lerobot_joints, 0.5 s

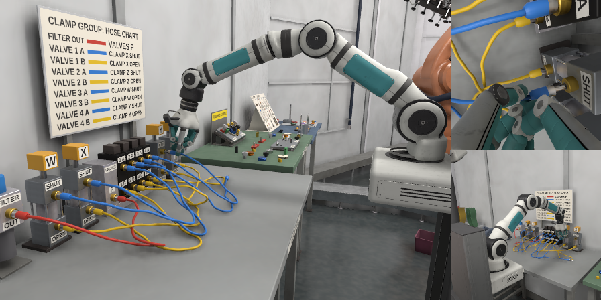R joints -5 46 66 5 55 65, 785 84 132, 22 9 -97, 46 -89 2, 17, tips 0 -10 148, -20 6 93, 17 23 146, -6 9 147, 13 4 124. Torso joints 670. Base. Camera 160 1069 393, 40 -89 -22, -91 -41 1
{"j1.pos": -5.2, "j2.pos": 46.1, "j3.pos": 66.0, "j4.pos": 4.9, "j5.pos": 54.8, "j6.pos": 65.2, "grip.pos": 11, "thumb_x.pos": 0.0, "thumb_y.pos": -9.7, "thumb_z.pos": 147.6, "index_x.pos": -20.0, "index_y.pos": 6.3, "index_z.pos": 93.2, "middle_x.pos": 16.7, "middle_y.pos": 23.4, "middle_z.pos": 146.4, "ring_x.pos": -6.2, "ring_y.pos": 9.2, "ring_z.pos": 147.1, "little_x.pos": 12.6, "little_y.pos": 3.9, "little_z.pos": 123.6, "t1.pos": 670.4, "forward.pos": 0.0, "left.pos": 0.0, "turn_left.pos": 0.0}

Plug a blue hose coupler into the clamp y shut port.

{"j1.pos": -5.2, "j2.pos": 47.1, "j3.pos": 64.4, "j4.pos": 4.8, "j5.pos": 55.5, "j6.pos": 65.3, "grip.pos": 1, "thumb_x.pos": 0.0, "thumb_y.pos": -7.5, "thumb_z.pos": 146.5, "index_x.pos": -20.0, "index_y.pos": 6.2, "index_z.pos": 93.4, "middle_x.pos": 16.6, "middle_y.pos": 23.1, "middle_z.pos": 146.3, "ring_x.pos": -3.8, "ring_y.pos": 5.4, "ring_z.pos": 144.9, "little_x.pos": 13.0, "little_y.pos": 4.6, "little_z.pos": 122.2, "t1.pos": 670.4, "forward.pos": 0.0, "left.pos": -0.1, "turn_left.pos": 0.0}
